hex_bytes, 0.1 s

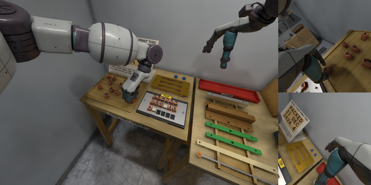R 343 236 459, 0 100 0, -5 0 100, 119, tips 21 -14 152, 30 130 154, 6 130 154. L -40 447 390, -1 100 0, 65 0 76, 14, tips 21 -34 153, 23 -83 155, 9 -54 93. Base. Head -3 46. Camera 489, 0 72 70, 100 0 0

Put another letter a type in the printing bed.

8008008008008008000008008008008008008008008008007FD803813800800800E09800800800800800800800800800800800800800800
